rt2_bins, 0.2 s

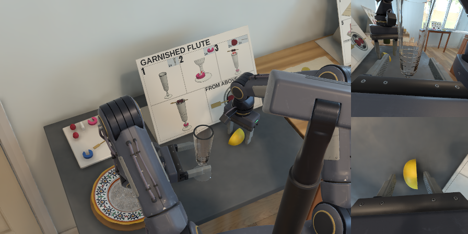R 516 -80 25, 0 0 -100, 76 65 0, 62. L 399 75 90, 12 -99 0, -99 -12 0, 90. Base. Camera -421 273 1150, 68 -10 -72, -17 -99 -2

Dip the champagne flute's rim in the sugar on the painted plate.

0 128 128 124 128 128 128 110 129 123 128 128 128 128 46 128 128 128
